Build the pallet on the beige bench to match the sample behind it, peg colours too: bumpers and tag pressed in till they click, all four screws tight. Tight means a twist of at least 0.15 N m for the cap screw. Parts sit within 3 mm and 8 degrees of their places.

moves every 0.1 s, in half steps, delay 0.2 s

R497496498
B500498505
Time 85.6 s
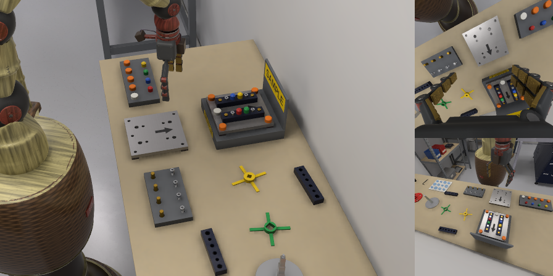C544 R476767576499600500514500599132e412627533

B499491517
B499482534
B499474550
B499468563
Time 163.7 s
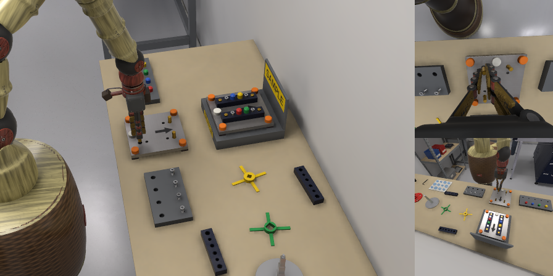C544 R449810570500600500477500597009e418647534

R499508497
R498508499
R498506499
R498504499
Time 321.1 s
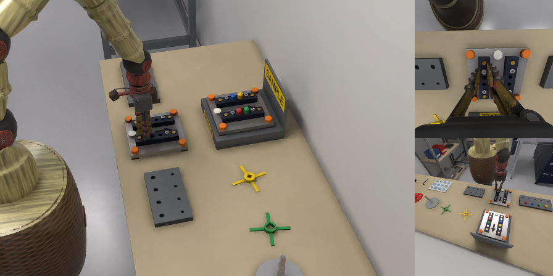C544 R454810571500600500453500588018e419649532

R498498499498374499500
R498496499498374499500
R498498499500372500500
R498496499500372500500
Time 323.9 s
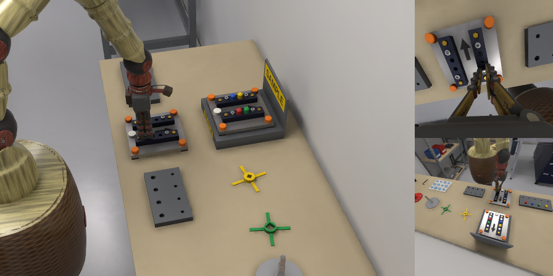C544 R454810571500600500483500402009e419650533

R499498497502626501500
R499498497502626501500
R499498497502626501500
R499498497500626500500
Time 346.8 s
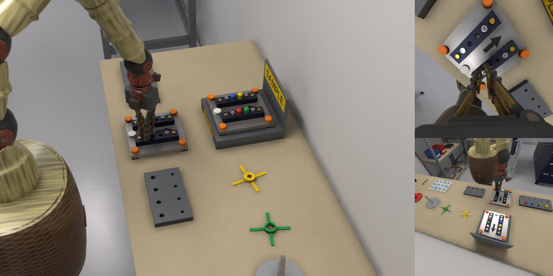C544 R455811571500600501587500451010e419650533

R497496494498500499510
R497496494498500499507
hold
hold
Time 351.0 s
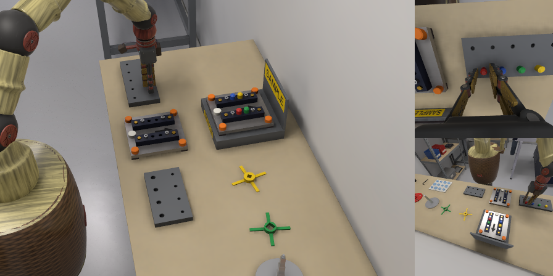C544 R453815635500600500477500597030e417673566

hold
hold
hold
hold
hold
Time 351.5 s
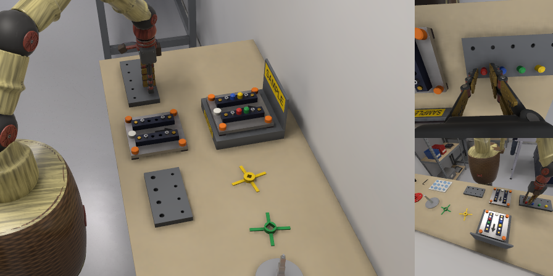C544 R453815635500600500477500597030e417674566

hold
hold
hold
hold
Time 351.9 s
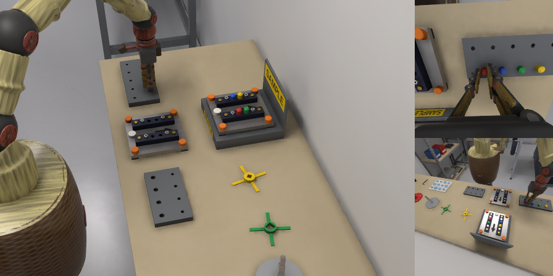C544 R453815635500600500477500597016e417673566

R499494497
R499478497
R499460497
R499444490
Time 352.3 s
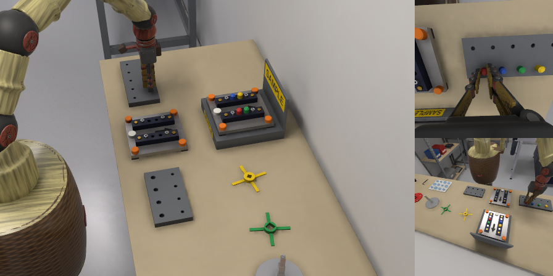C544 R453814635500600500477500597016e417673566

R500438477
R503442446
R509450417
R509468397
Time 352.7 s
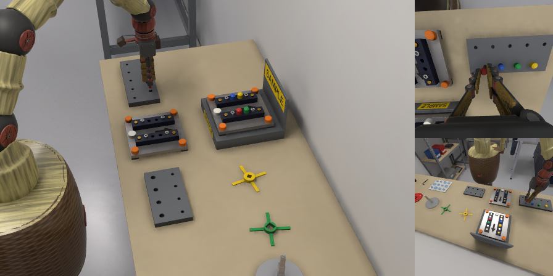C544 R453804633500600500477500597016e415664560

R510482390
R510496388
R511498389
R511498389
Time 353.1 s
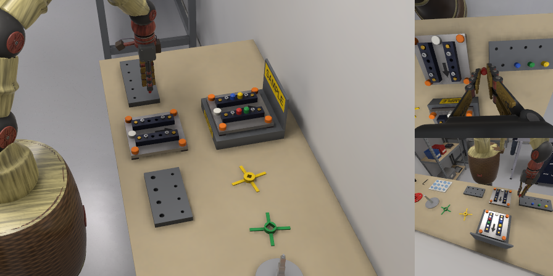C544 R455799612500600501477499597016e416653547

R511498389
R511500389
R509504392
R507514409
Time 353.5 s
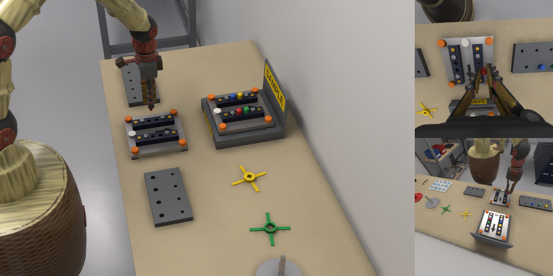C544 R458799590500600501477499597016e417647535

R505522431
R504522461
R501518482
R500510493
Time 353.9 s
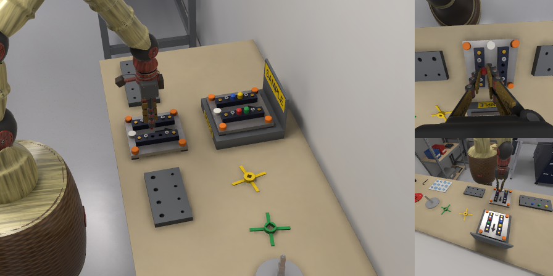C544 R459802573500600501477499597016e419647530

hold
hold
hold
hold
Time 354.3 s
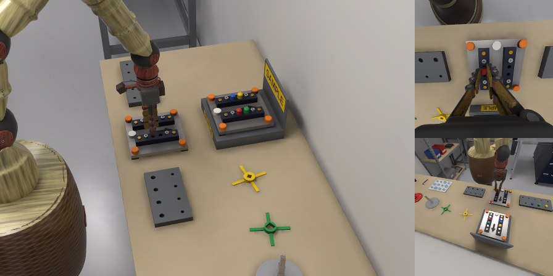C544 R460805572500600500477500597016e419648530

R498496499
hold
hold
R498496499
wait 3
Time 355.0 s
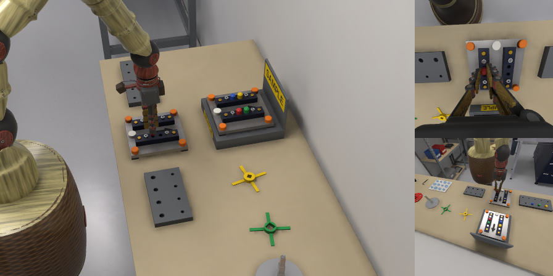C544 R460805572500600500477500597016e419647530

R498500499
R498504499
R498508499
R498508499
R498508499
R499510497
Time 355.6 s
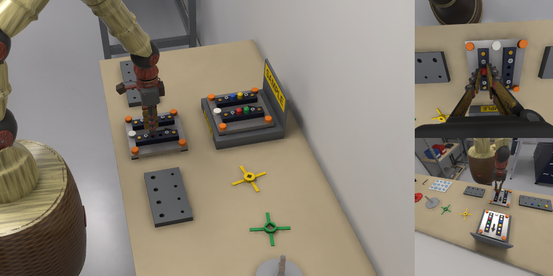C544 R460806572500600500477500597016e420649531

R499516497
R498520499
R498508499
hold
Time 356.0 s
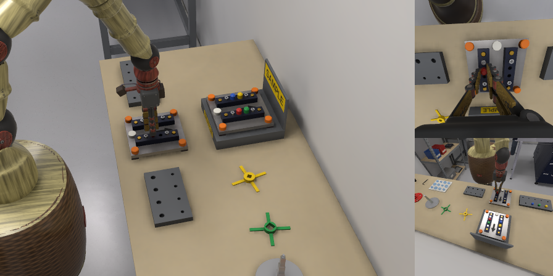C544 R460809572499600500477500597016e422651533

hold
R498498499501500498510
R498498499500500500508
hold
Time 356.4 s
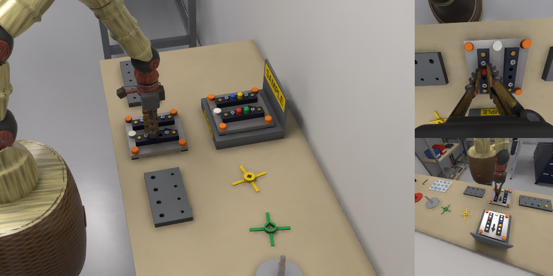C544 R460810572500600500477500597016e421651533

hold
hold
hold
R498488496
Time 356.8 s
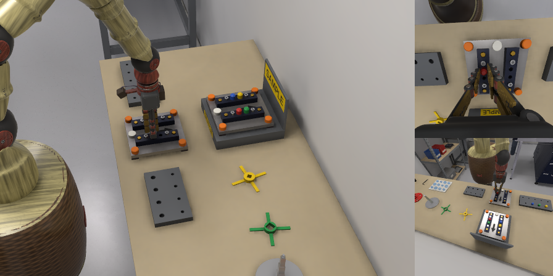C544 R460810572500600499477500597024e422651533

R498476496
R498464508501500498506
R495460525
R492464553
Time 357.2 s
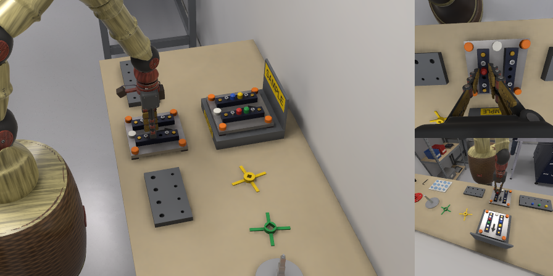C544 R459807572500600500477500597024e420649531

R490474582
R487486599
R485494605
R484496604502500501500
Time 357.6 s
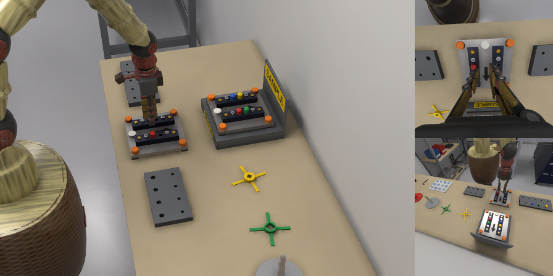C544 R458802585501600500477501597030e417649537

R484496604
R485496602
R485496602
R485496602
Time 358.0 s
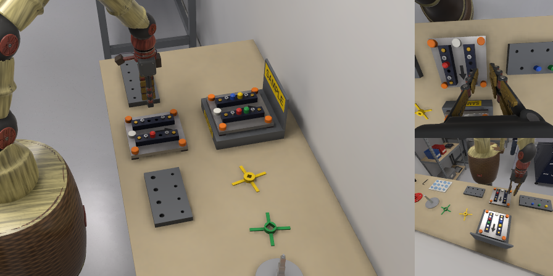C544 R455801607500600499477501597030e416655549

R485496605
R485498605
R485504602
R485514589
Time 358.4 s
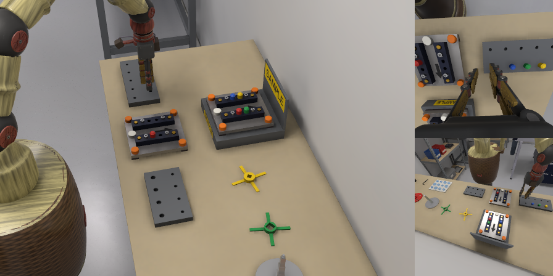C544 R453801629500600499477501597030e415664560

R489528567
R495530541
R497524517
R498512503
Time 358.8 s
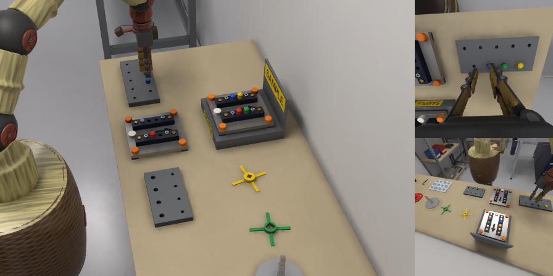C544 R450806646500600499477501597030e414675570

hold
hold
hold
R499512497
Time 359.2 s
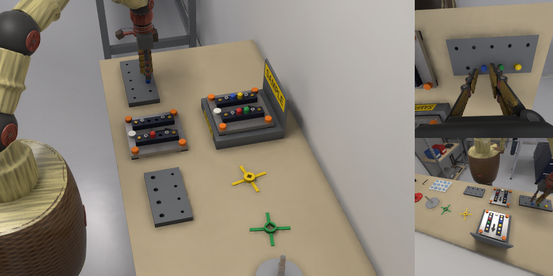C544 R450809648500600500477500597030e414676571

R499526497
R498528496
R498514499
R498504499
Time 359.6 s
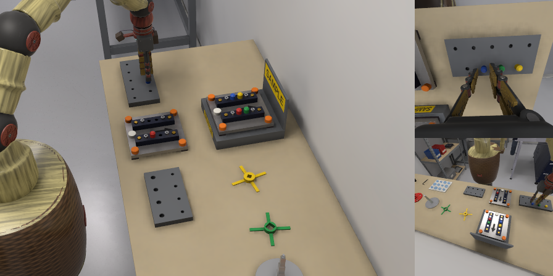C544 R450813648500600500477500597030e415679572

hold
hold
R499496497500500500470
hold
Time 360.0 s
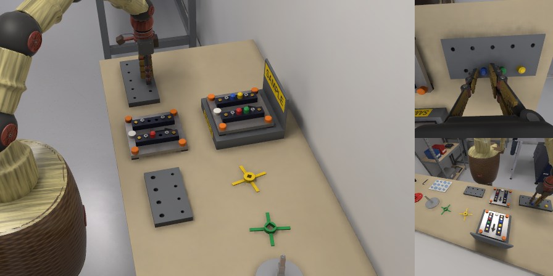C544 R450815648500600500477500597030e415679572

hold
hold
hold
hold
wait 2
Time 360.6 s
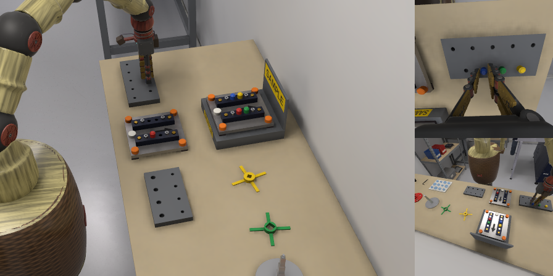C544 R450815648500600500477500597017e415680572

hold
hold
R498492496
R498478496
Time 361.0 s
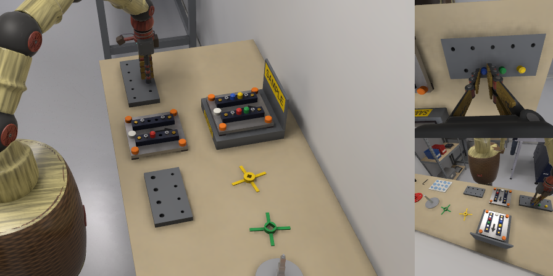C544 R450815648500600500477500597016e415680572

R498460496
R499444495
R500436484
R504434458
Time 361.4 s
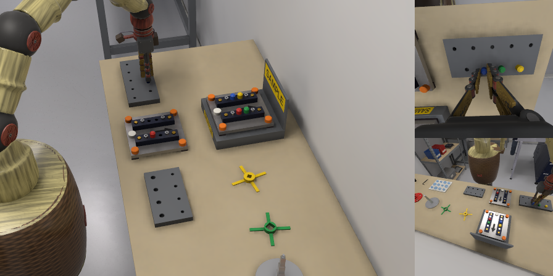C544 R450810648500600500477500597016e414675570

R505436431
R507454409
R508474398
R508492394
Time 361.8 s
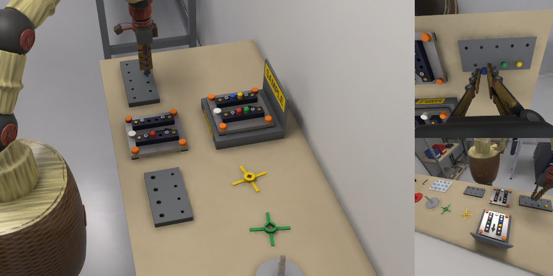C544 R451798638501600501477499597016e413662560

R509496392
R508498391
R508498391
R508504394
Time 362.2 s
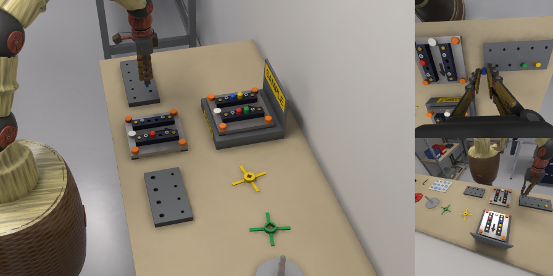C544 R453796617500600501477499597016e414653548

R507512400
R505526420
R504534442
R502530469
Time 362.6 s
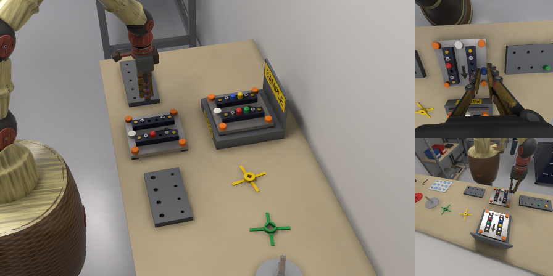C544 R455798596500600501477499597016e415649539

R501522487
hold
hold
hold
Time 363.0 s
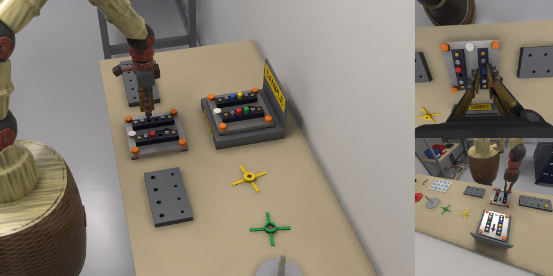C544 R455805591500600500477500597016e417651540

R498496496
hold
hold
R499502497
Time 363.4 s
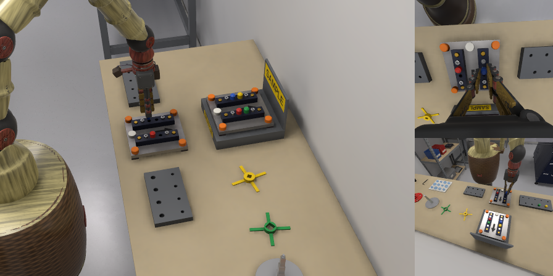C544 R455804590500600500477500597016e417651540

R499506497
R499510497
R499508497
R498508496
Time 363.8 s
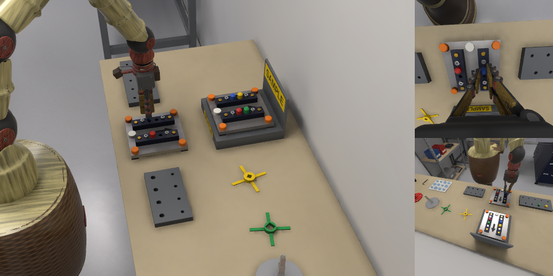C544 R455806590500600500477500597016e417652541

R498510496
R497512498
R498512499
hold
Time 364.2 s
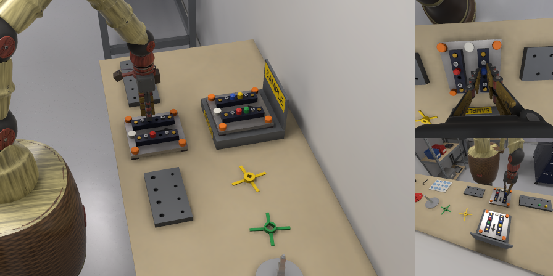C544 R455809590500600500477500597016e418654542

hold
hold
R498498496502500501510
R498498496502500501508
hold
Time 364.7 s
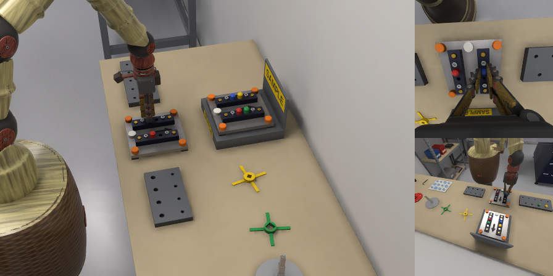C544 R455810590500600500477500597016e419654542

hold
hold
hold
R498490499
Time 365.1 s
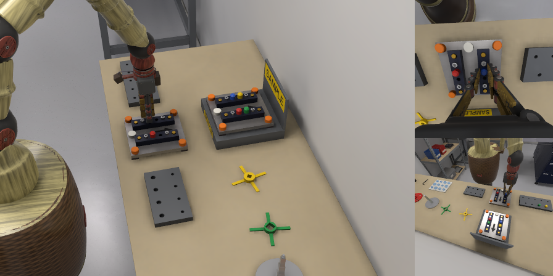C544 R455810590500600500477500597024e419654542

R498478499
R497464510500500500506
R496458528
R492462558501502498500
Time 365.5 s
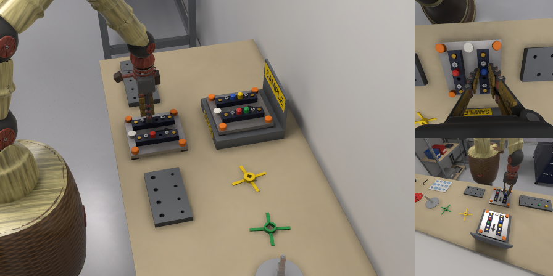C544 R455808590500600500477500597024e417652541

R489474586500504500500
R487486606500504500500
R486494612500504500500
R484496611500504500500
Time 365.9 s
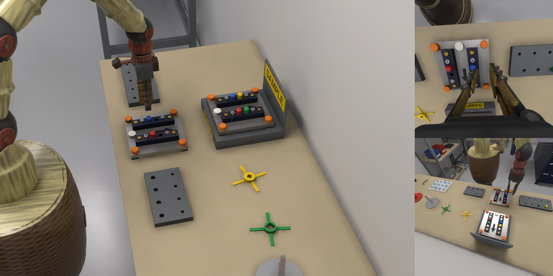C544 R454802604500600500479500598030e415654547

R484494611502504501500
R484494611503504499500
R485496609503504499500
R485500609503504499500
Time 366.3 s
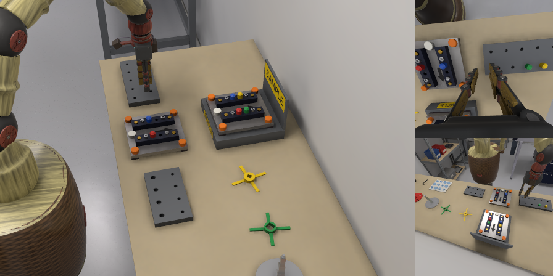C544 R451802628500600499482501598030e414663560

R484504611
R487514599503504499500
R489526575
R494530543
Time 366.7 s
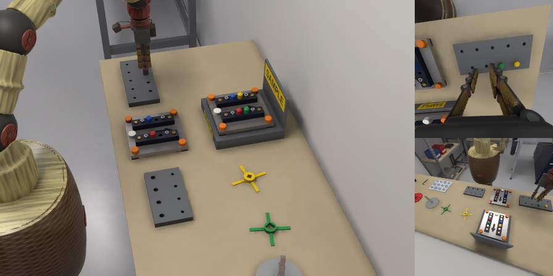C544 R448803651500600499484501599030e413676572

R496526519
R500514504503502499500
hold
R499498497502500501500
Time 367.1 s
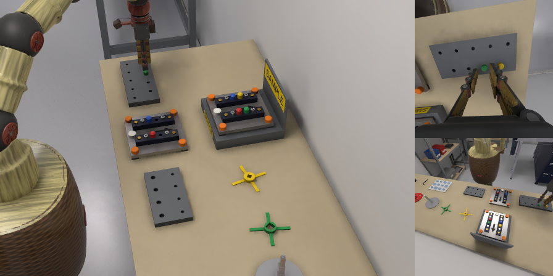C544 R447809660500600499485501599030e413683577

hold
hold
R498496496
R498504496
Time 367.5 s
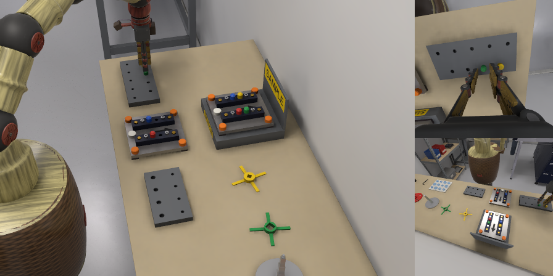C544 R447810660500600500486500599030e413684577

R498518496
R500524496
R499520497
R499508497
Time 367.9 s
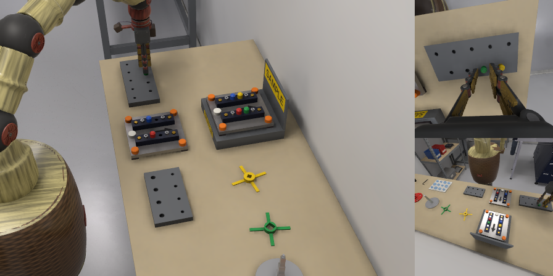C544 R447813660500600500486500599030e413686577

hold
R498496496
hold
R498496499500500500470
